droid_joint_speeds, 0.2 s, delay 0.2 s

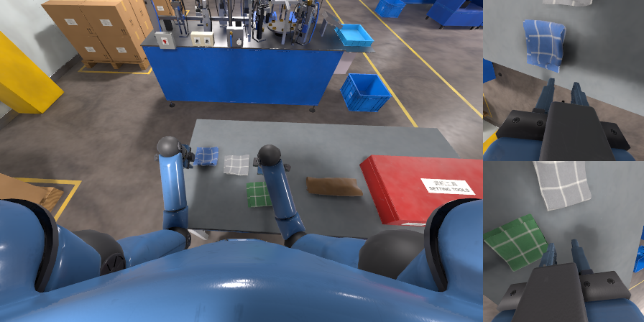R joints -20 5 120 -7 -107 -66, 479 -97 916, 33 -1 -94, 94 -12 33, 32. L joints 5 7 120 2 -108 -97, 503 246 924, 31 -1 -95, -95 4 -31, 35. Torso joints 671. Base. Head 0 58. Camera 99 0 1582, 53 0 -85, 0 -100 0

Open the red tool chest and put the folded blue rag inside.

[0.01, -0.01, 0.00, 0.00, 0.00, -0.01, 0.66, 0.00, 0.00, 0.00, 0.00, 0.00, 0.00, 0.63, 0.000, 0.000, 0.000, 0.00, 0.00, 0.00]
